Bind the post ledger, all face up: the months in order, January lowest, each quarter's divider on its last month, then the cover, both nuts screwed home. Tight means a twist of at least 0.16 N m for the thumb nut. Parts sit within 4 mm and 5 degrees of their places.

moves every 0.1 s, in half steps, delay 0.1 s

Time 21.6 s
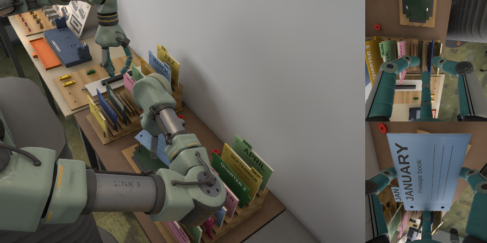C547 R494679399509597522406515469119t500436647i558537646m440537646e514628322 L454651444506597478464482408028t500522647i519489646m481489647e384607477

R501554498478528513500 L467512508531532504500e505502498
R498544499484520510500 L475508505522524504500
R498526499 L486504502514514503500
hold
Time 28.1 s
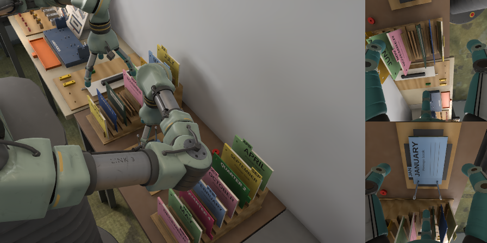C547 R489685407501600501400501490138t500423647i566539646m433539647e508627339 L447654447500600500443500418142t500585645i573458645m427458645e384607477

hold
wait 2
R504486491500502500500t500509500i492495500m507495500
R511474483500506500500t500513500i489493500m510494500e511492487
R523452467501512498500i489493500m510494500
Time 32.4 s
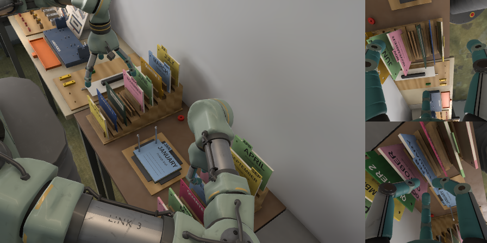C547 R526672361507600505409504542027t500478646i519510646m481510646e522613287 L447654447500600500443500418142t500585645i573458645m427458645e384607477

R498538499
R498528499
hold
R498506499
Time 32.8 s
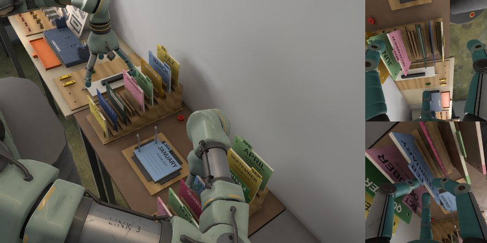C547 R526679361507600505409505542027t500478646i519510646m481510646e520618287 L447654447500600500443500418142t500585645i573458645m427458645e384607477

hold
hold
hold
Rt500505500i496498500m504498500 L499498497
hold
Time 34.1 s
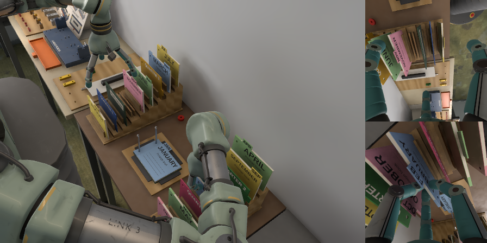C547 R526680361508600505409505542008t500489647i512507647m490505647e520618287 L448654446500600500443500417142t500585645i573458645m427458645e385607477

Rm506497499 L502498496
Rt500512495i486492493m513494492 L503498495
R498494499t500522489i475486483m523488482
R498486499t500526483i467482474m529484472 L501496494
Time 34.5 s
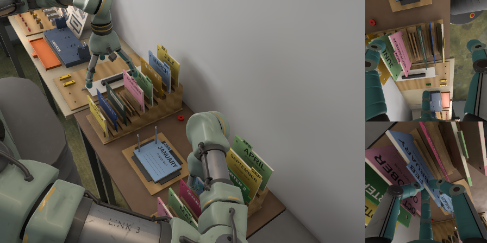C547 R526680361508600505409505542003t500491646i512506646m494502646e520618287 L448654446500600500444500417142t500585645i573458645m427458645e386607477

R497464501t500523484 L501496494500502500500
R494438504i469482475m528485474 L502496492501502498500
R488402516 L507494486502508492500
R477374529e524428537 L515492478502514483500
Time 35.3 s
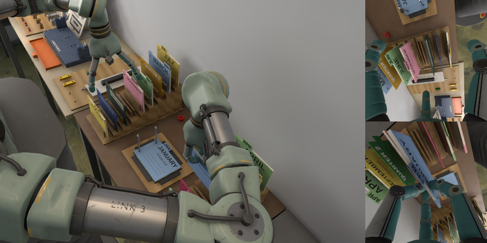C547 R521655368506600506410503544000t500493645i511506646m495502645e525605294 L454653440514599501434510425142t500585645i573458645m427458645e387610476

R458454598509548536500 L564478420507546445500e521586466
R465480592510560543500 L565480418507546445500e523592458
R474496579512566548500 L570480414507546445500
R482504563514568549500 L570480414508544444500
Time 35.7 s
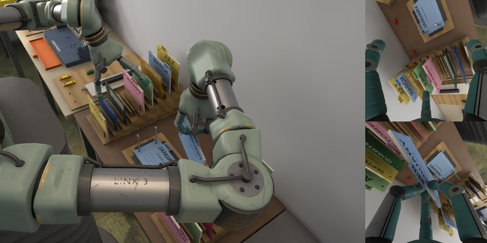C547 R515648383491599510425486564000t500493645i511506646m495502645e526598306 L464650428541591498424532443142t500585645i573458645m427458645e390621471

R489506550514570549500 L570478414508544444500
R492504543514570549500 L571480415508544444500e516610428
R495504538514570549500 L570486421508542448500e512608421
R496504536513566546500 L571496428506540452500e506604416
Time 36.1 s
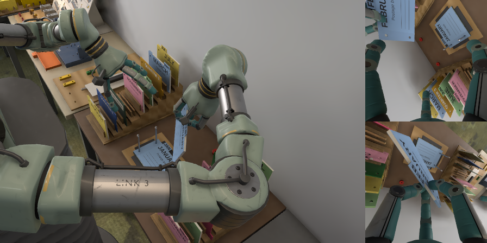C547 R512649392471593524458466584000t500493645i511506646m495502645e525602308 L476647415563576489426556463142t500585645i573458645m427458645e394636463

R496504531511558541500 L571510443505534458500
R495504524508546533500 L570524454505530462500
R496502516506532523500 L568534467504524469500
R496500509 L563540473504520473500
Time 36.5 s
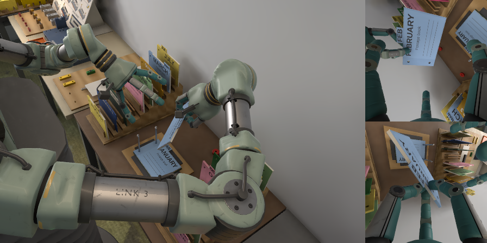C547 R512650397462584538493456590000t500493645i511506646m495502645e524607305 L488648406575562477434572478142t500585645i573458645m427458645e395650451

L553534479504516479500
L539526484503512486500
L522514491503506490500
hold
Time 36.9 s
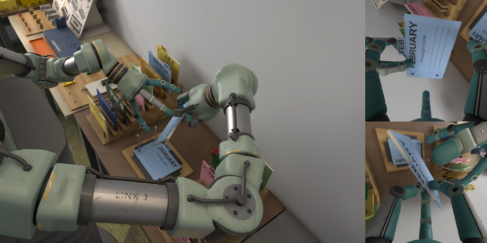C547 R511650398461582542500455589000t500493645i511506646m495502645e524609304 L496653403579555472440578484142t500585645i573458645m427458645e394657443

L501502498
hold
hold
hold
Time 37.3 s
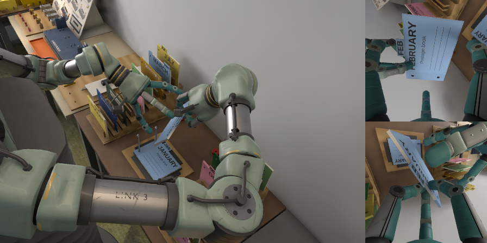C547 R511650398461582542500455589000t500493645i511506646m495502645e524609304 L497654402580553472442580485142t500585645i573458645m427458645e394658442

hold
hold
hold
L496496500
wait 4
L508502497500502500500
L517510493500504500500
L529516490500506500500
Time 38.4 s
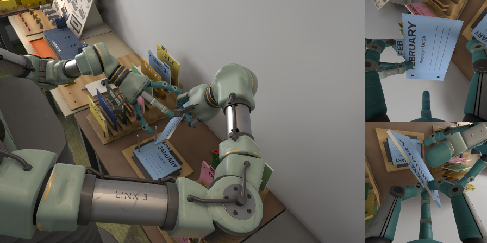C547 R511650398461582542500455589000t500493645i511506646m495502645e524609304 L497654402580553471442580485142t500585645i573458645m427458645e394658442

L536522486
L533520487
L526516488
hold
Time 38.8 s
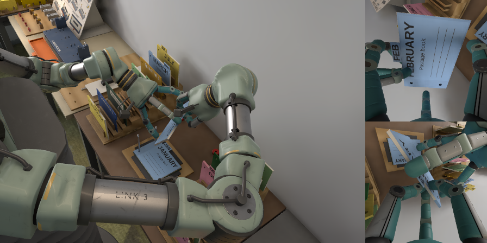C547 R511650398461582542500455589000t500493645i511506646m495502645e524609304 L502657401579553470441580486142t500585645i573458645m427458645e397658440

hold
hold
hold
Lt500496502i494504502m505503502
Lt500499500i494503502
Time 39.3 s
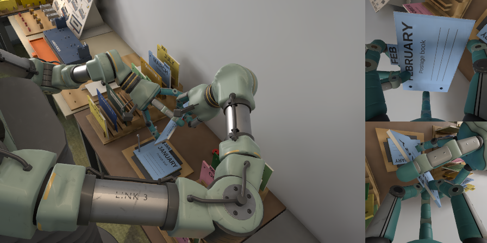C547 R511650398461582542500455589000t500493645i511506646m495502645e524609304 L504658400579553470441580486142t500585645i573458645m427458645e398659439

Li494503501m505503501
Lt500501499i495503501m504502501
Lt500499500i496503501m504502501
Lt500498500i495503501m503502500
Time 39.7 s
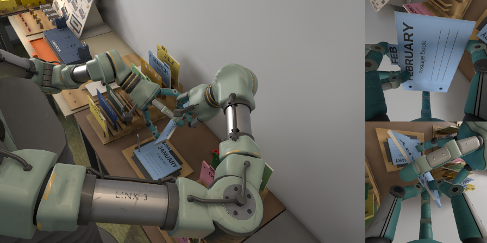C547 R511650398461582542500455589000t500493645i511506646m495502645e524609304 L504659400579553470441580486142t500584645i566462646m433461647e398659439

Lt500497501i494503501
Lt500497501i494503501m502501500
Lt500497501m503502500
Lt500499500m504502501
Lt500500499m505502501
Lt500501499m505503502
Lt500500499m506503502
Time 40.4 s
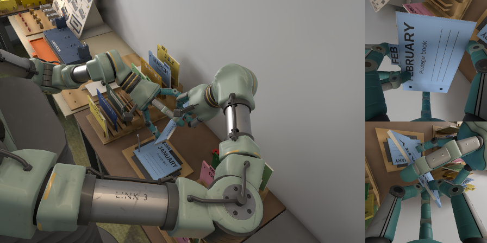C547 R511650398461582542500455589000t500493645i511506646m495502645e524609304 L504659400579553470441580486138t500582645i564462646m435463646e398659439

hold
Rt500517489i476486482m522488482 Lm500499500
R498498499t500506497i491495495m508496495
Rt500499500i501500500m499500500 L496500500t500499500
R497500501t500498500i502501500m498501500
Rt500497500i502501500m498501500 L495502502m502500501
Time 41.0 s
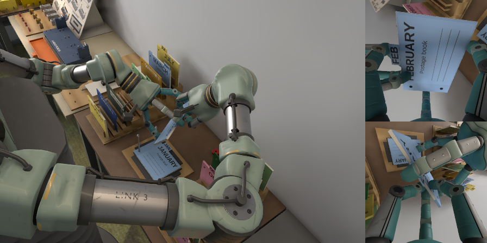C547 R511650398461582542500455589003t500492645i512507647m494502646e524609304 L504659400579553470441580486139t500582644i564463646m435462646e398659439

R495500502t500497499i502501499m497502499 Lm503500501
Rt500490500i508505499m489507500 L494502504
R500490496t500490501i507504500m488508500 L493506505
R505480489i504502500m491506501 L489512508499498502500
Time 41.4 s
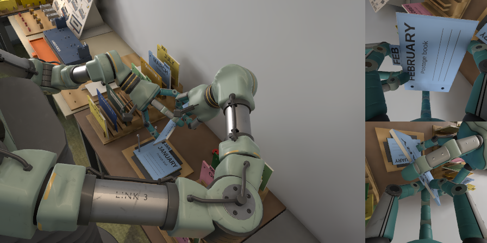C547 R511650398461582542500455589012t500487645i516509646m490505645e524609304 L504659400579553470441580486138t500583643i563463647m435462647e398659439

R514468471500494496500t500496501i500500501 L486520506497488510500
R519464453500484491500 L485524504494476521500
R519472429499468484500 L484526496490462533500
R519484407499454479500 L487526489488452543500
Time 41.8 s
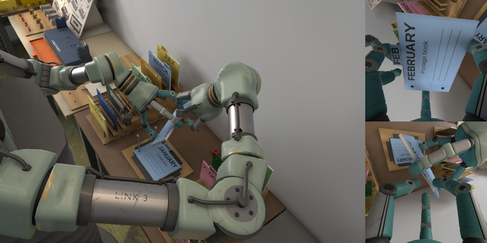C547 R513648396461582541498455589028t500479646i520511647m481510646e524607302 L503662401579555471440578484138t500583643i563463647m435462647e396660438

R516500392497440474500 L489528486486444551500
R515508385497434470500 L492528485485440553500
R513514384496430467500 L493528487486440555500
R512516385497428465500 L493528487486438555500e587490434
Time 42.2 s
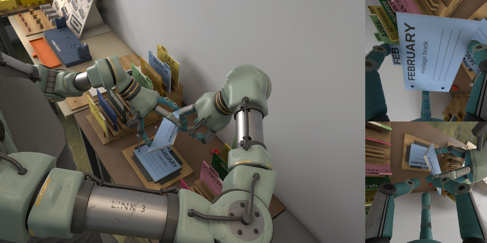C547 R516646380462587530468457585028t500478646i519511647m481510646e525604294 L500668400568572487430559461138t500583643i562463647m436462647e405661432

R507514396496426467500 L491528487486438555500e587484434
R506514407496426467500 L491528487484438555500
R503512421496426467500 L491530487484438555500e579464463
R502514429495428464500 L492530489484440555500e577440502
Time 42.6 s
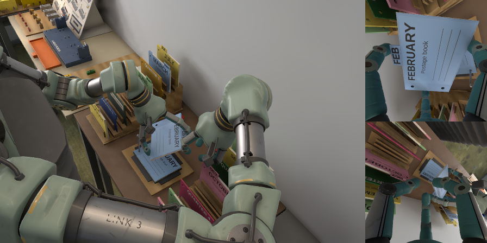C547 R518649365468593518437465569028t500478646i519511647m481510646e524603286 L499672398550587498431538438138t500583643i562463647m436461647e417659422

R501512436495428464500 L493536492487442554500e573424532
R500512437495428464500 L493540496487444549500e566420542
R501512440496430467500 L490552502489450544500e548442524
R500512442497434470500 L491558504488458537500
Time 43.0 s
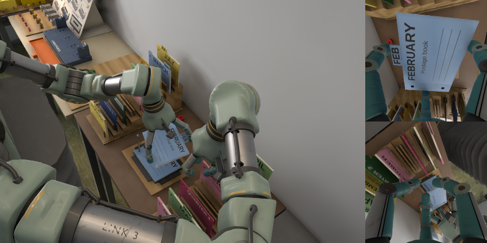C547 R520652353484599505408483536028t500478646i519511647m481510646e523603280 L498679397520598502449512415138t500583643i562463647m436461647e428650423

R499508453497446474500 L491554504491468527500
R498506463498460481500 L494544504493478519500
R497502479499474488500 L495526502
hold
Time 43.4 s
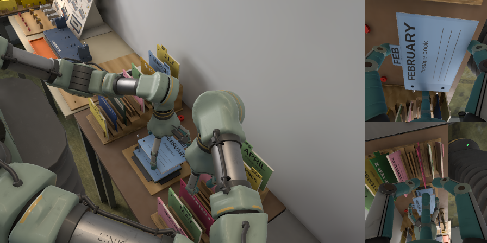C547 R520654345497600501400497506028t500478646i519511647m481510646e521604275 L497688397502600499466500406138t500583643i562463647m436461647e432646424

hold
hold
hold
L496498500
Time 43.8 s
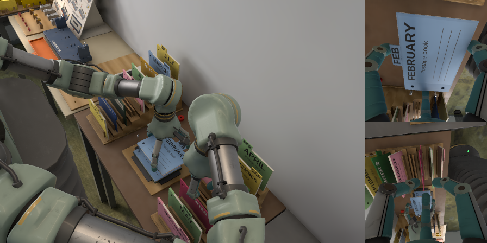C547 R521654343500600500400500499028t500478646i519511647m481510646e521605274 L496690397500600499468499405138t500583643i562463647m436461647e432647423

hold
Rt500491500i507504499m493505500 L492498507
Rt500483500i515509499m485509500 L487498518502502501500
Rt500476500i521512500m479512500 L479498534
Rt500474500i524514500m476514500 L471498546504504502500
Rt500473500i524514500m476514500 L469496549
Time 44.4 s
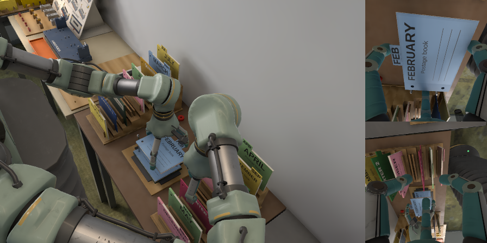C547 R521654343500600500400500500065t500458647i535520647m465520647e521605273 L495690400500600499468499405138t500583643i562463647m436461647e431647424

Rt500476500i524514500m476514500 L471496544504504502500
Rt500479500i521512500m479512500 L479498534e485504517
Rt500486500 L485500522
Rt500491499 L490500511
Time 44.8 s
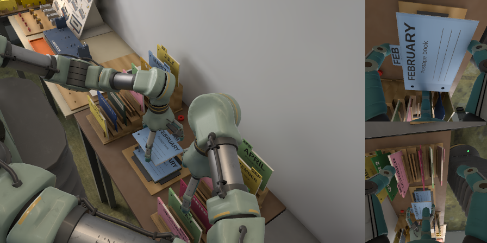C547 R520654343500600500400500500123t500431647i560535647m440535647e521605274 L491690406499600501466501406138t500583643i562463647m436461647e427647430

L493502505
Rt500499500 L496502503
L497504501
L497502501
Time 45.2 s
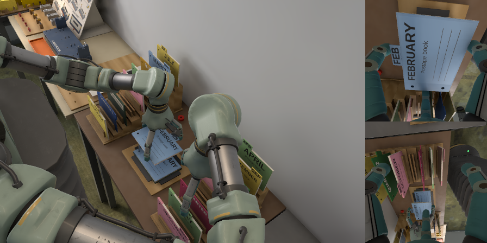C547 R521654343500600500400500500139t500422646i567538647m433539647e520605273 L490691407499600501466501406138t500583643i562463647m436461647e426648430

L496502500
hold
L497500501
hold
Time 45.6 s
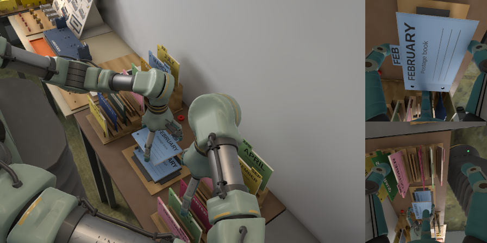C547 R521654343500600500400500500138t500423647i567538647m433539647e521605273 L490692407499600501466501406138t500583643i562463647m436461647e426648430

hold
hold
L496510500
L496524500
L496548500
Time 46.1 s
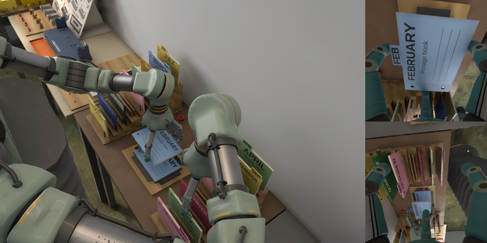C547 R521654343500600500400500500138t500423647i567538647m433539647e521605273 L491692408499600501466501406138t500583643i562463647m436461647e426649429

L496566498
L496578498
L496580498
L497572501
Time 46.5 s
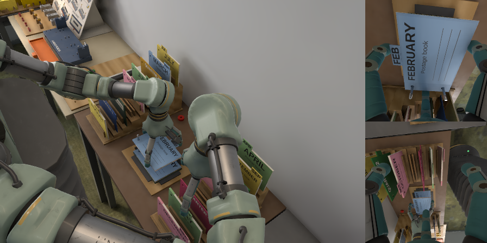C547 R520654343500600500400500500138t500423647i567538647m433539647e521605273 L490701407499600501466500406138t500583643i562463647m436461647e424652426

L497558501
L497540501
L497522501
L496510500
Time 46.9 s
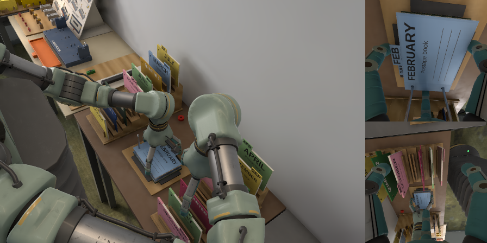C547 R521654343500600500400500500138t500423647i567538647m433539647e521605273 L491712408499600501466500406138t500583643i562463647m436461647e422655423

hold
hold
hold
hold
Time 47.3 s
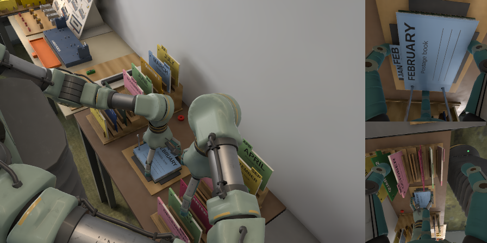C547 R520654343500600500400500500138t500423647i567538647m433539647e521605273 L490713408499600501466501406138t500583643i562463647m436461647e422656422

Lt500499500i499501500m500501500
L498494499t500499500i500500501m500500501
Lt500502500i501499500m499499500
L498490499t500503500i502499500m498498500
L498484499t500505500i503498500m496498500
L497472501t500506499i509495499m493496498
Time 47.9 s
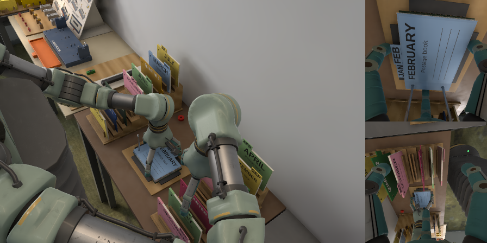C547 R520654343500600500400500500138t500423647i567538647m433539647e521605273 L491713407499600501466501406142t500586643i564462647m434460647e422656423

L497444501t500506497i513493495m490495495
L497410501t500502499i510495496
L496380500
L497364501t500499501
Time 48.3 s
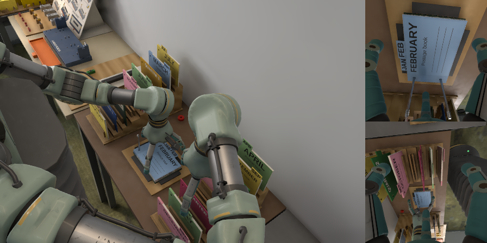C547 R520654343500600500400500500138t500423647i567538647m433539647e521605273 L491705407499600501466501406142t500591641i576456643m424455643e423655424

L497378501m499500500e535426560
L497402501t500499500e532422561
L495438502t500499500e524440546
Le514464525
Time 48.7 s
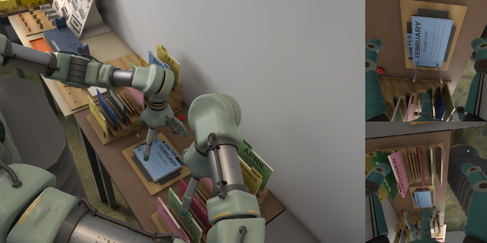C547 R520654343500600500400500500138t500423647i567538647m433539647e521605273 L491687408500600501466501406142t500590642i577455643m423455642e427645432

L496486500
hold
hold
hold
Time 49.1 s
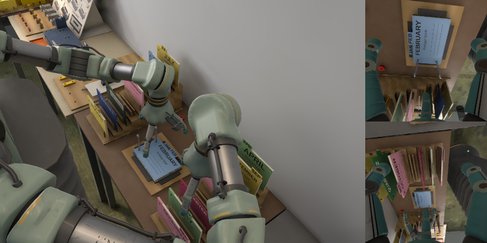C547 R520654343500600500400500500138t500423647i567538647m433539647e520605273 L490685408499600501466501406142t500590642i577455643m423455642e428641436

L497484510500502500500t500492505i491505504m507505504e505482513
L495470524501506498500t500488505i488507504m511506504e502466532
L494442548502512496500t500489504m510506504
L490418569502518496500t500492501i492505501m508505501
L490398589504524497500t500497500i489507500m511507500e492408579
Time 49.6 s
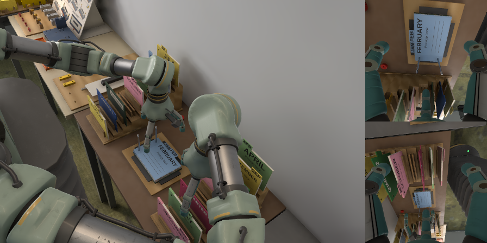C547 R521654343499600500400499500138t500423647i567538647m433539647e520605273 L490682410500600502464501407141t500579647i567461646m432460646e428637440

L490388598504526497500t500498500i490506500m510506500
L488388606504528497500t500494500i490506500m511506500
L489394613504528497500t500490500i489506500m511506500
L487408625504530497500t500490499i489506500m511506500
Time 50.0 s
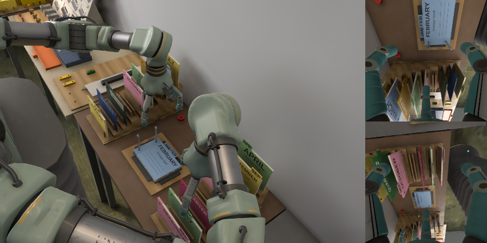C547 R520654343500600500400500500138t500423647i567538647m433539647e520605273 L489666424502600503452504412120t500574647i556468647m443468646e426623452

L487422634504532496500t500491499i490506500m511506500e465462543
L483434641504534496500t500492500i489506500m511506500e460470540
L483442646504534496500t500491500i490506500m511506500e463472535
L483448648506534496500t500490500i490506500m510506500
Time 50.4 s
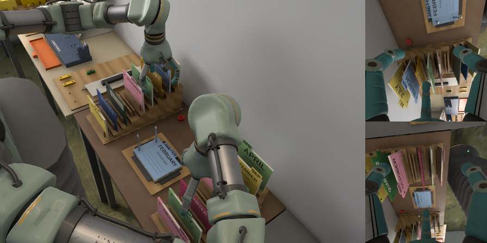C547 R520654343500600500400500500138t500423647i567538647m433539647e520605273 L488654443504600505439506421092t500561646i543475647m457475646e421615460

L484456649506532496500t500490500i490506500m510506500
L485474647506530496500t500490500i490506500m510506500
L485496642504528496500t500488500i490506500m510506500e492520498
L486524623504524496500t500488500i489506500m510506500
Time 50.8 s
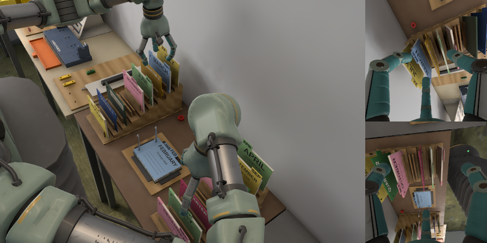C547 R520654343500600500400500500138t500423647i567538647m433539647e520605273 L487647466507600506426509433065t500549647i531482647m469482647e415611464

L487544598504518497500t500488500i491505500m509506500
L489550562504512497500t500488500i495503500m504503500
L492544534t500488500i497502500m504502500
L495528511503504499500t500488500
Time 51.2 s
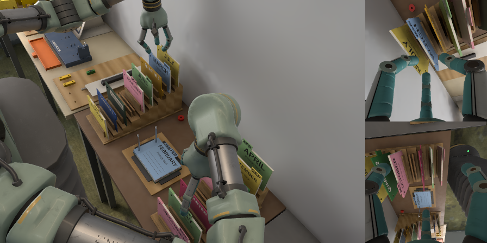C547 R520654343500600500400500500138t500423647i567538647m433539647e520605273 L485651482510599506420511441041t500536647i521488647m478488647e414616463

L496512503t500495498i491505496m510505496
Lt500498500i499500500m501500500
Lt500495499i494503498m506503498
Lt500487496i488507494m512507494
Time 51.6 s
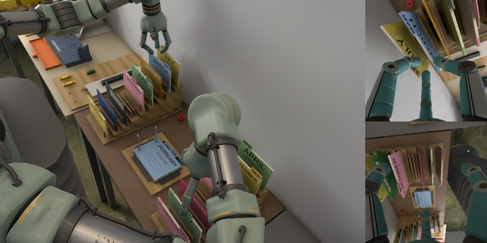C547 R520654343500600500400500500138t500423647i567538647m433539647e520605273 L485655485510599507419512443024t500524646i515491645m485491645e414619463

Lt500500501i501500500m499500500
L496500498t500503502i507496503m493497503
L496510498
L496524498
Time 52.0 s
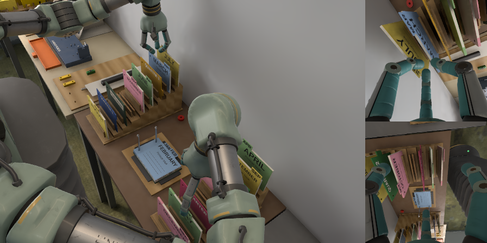C547 R520654343500600500400500500138t500423647i567538647m433539647e520605273 L485656485510599507419512443019t500520646i514492644m486492644e414619463

L498538499
L498546499
L498544499
L496536498
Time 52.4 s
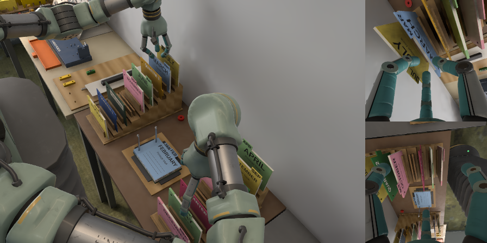C547 R520654343500600500400500500138t500423647i567538647m433539647e520605273 L485660485510599507419512443028t500522647i519489647m481490647e414622462

hold
L496510498
hold
hold
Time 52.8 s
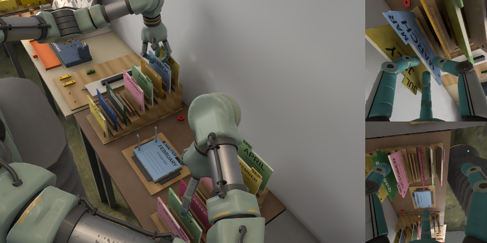C547 R520654343500600500400500500138t500423647i567538647m433539647e520605273 L485665485510599507419512443028t500522647i519489647m481490647e413624461

hold
R497496501 Lt500495500i496503500m504502500
Lt500494500i495503500m505502500
R495496502 Lt500494500i495503500m505502500
R495498502 Lt500494500i495503500m505503500
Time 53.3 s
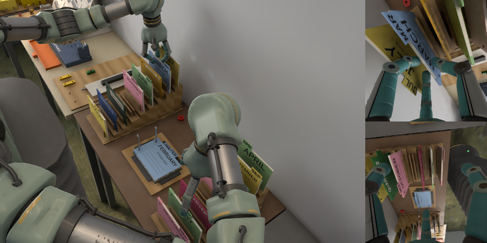C547 R520654343500600500400500500138t500423647i567538647m433539647e520605273 L485666485510599507419512443022t500518647i517490647m483491647e413624460

R494498504 Lt500494500i495503500m505503500
Lt500494500i495503500m505503500
R496498504 Lt500499499i494503499m506503499
Li494504499m506504499
